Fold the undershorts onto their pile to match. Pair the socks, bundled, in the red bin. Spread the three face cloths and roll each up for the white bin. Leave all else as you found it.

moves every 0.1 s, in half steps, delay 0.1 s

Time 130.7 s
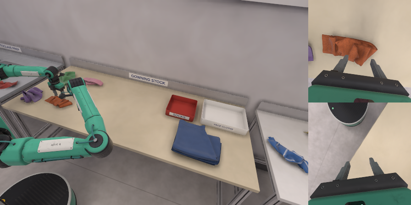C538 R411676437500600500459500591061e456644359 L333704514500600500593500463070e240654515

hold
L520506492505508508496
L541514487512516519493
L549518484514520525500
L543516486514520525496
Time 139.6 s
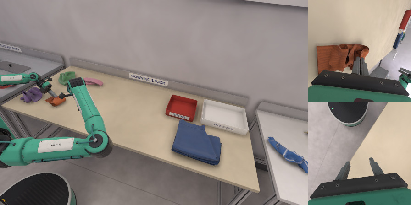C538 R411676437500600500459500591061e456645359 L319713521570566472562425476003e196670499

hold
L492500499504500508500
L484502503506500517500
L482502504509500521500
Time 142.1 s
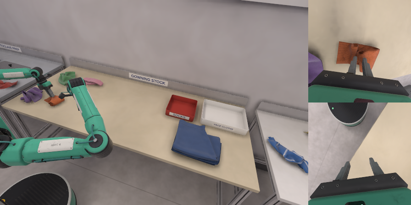C538 R411676437500600500459500591061e456645359 L310712524530595489588468465018e203661504

Re499496502 L496468499504500512509e521482512
L501474498506500517500
L508478495508500520507
L521484489509500521500
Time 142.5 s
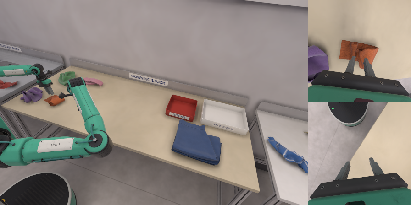C538 R411676437500600500459500591061e456644359 L310706524519598492591480464034e208656507

L532484484509500521506
L539486480509500521500
L539488480508500520500
L526492486504500512500
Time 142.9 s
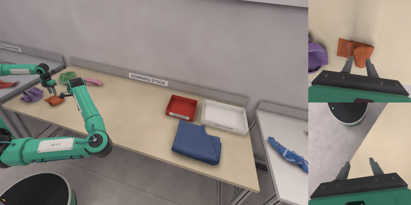C538 R411676437500600500459500591061e456644359 L317704521504600499593496463040e220653511

hold
hold
L496498499
L501500498502500501506
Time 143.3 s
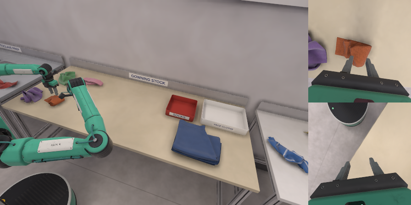C538 R411676437500600500459500591061e456644359 L319703520500600500593500463040e226651513

L514508492507502511500
L525516486509504522511
L529518485511504528500
L524518488511504528506
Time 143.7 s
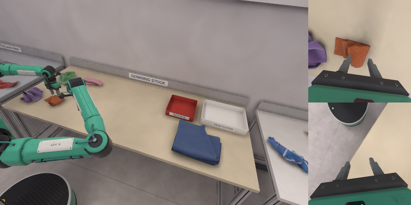C538 R411676437500600500459500591061e456644359 L323706518489599504592512462052e233651514

L514518490512504526500
L507518494512504526500e566478501
L501520496508504518500e543472499
L501520498504502508500e520484499
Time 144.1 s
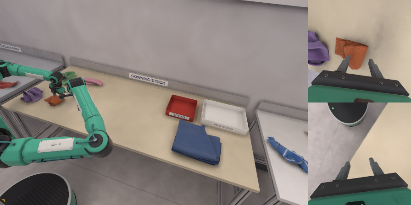C538 R411676437500600500459500591061e456644359 L326710517471595513586532461058e248648515

L496522499501500503500
L496520500
L496520500501500503500
L495520502
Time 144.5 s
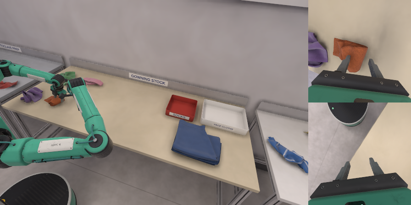C538 R411676437500600500459500591061e456644359 L326715517469594514585535461058e251647515

L493520502501500503500
L493520502501500503500
L496512500
hold
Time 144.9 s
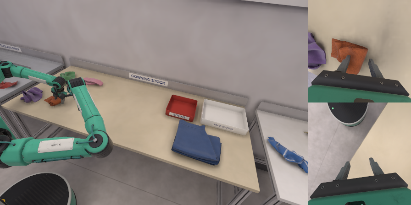C538 R411676437500600500459500591061e456644359 L325719517466593515584537461058e252649515

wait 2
L499500497502500501493
L499502497502500501486
hold
L498502499499500502493
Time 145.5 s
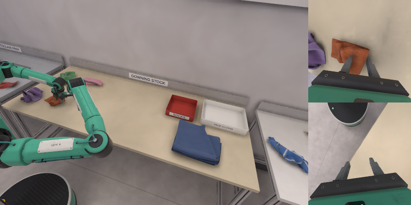C538 R411676437500600500459500591061e456644359 L325720517466593516584538462044e252649515

L501502498
L501502498502500501493
L498502499502500501500
L498504499500500500492
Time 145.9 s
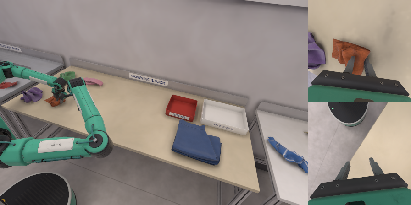C538 R411676437500600500459500591061e456644359 L325720517465592516584539462031e253649515

L499504497500500500500
L499506497499500502492
hold
L500508500500500500491
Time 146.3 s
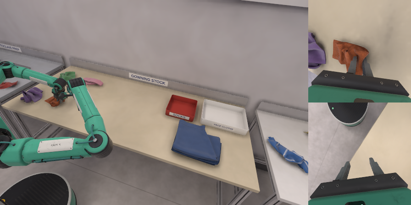C538 R411676437500600500459500591061e456644359 L325720517463592517583540462018e255649515

hold
L499510497500500500493
hold
L498510499500500500494
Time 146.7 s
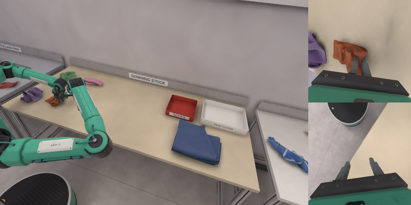C538 R411676437500600500459500591061e456644359 L325720517463591517583541462012e255649515

L498510499499500497494
L499510497499500497494
hold
hold
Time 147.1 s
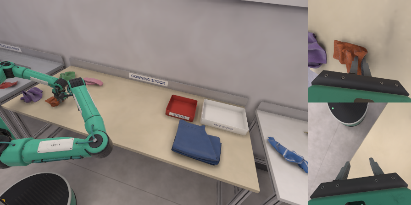C538 R411676437500600500459500591061e456644359 L325720517462591518583542462011e256649515

hold
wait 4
L496496500495500490500
L493482502492500482500
L489474502491498479500
